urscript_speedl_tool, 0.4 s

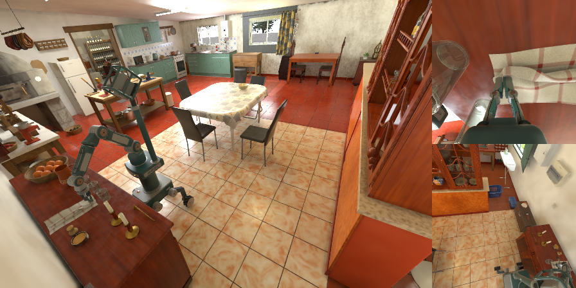R -1002 967 839, 0 100 0, -71 0 -71, 2. Base. Camera 1000, -6 56 83, 99 10 0

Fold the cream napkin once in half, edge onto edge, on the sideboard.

speedl(in_tool([0.009, -0.006, -0.036, 0.03, -0.16, 0.83]), a=5)
rq_move(255)
set_base([0.000, 0.000, 0.000])
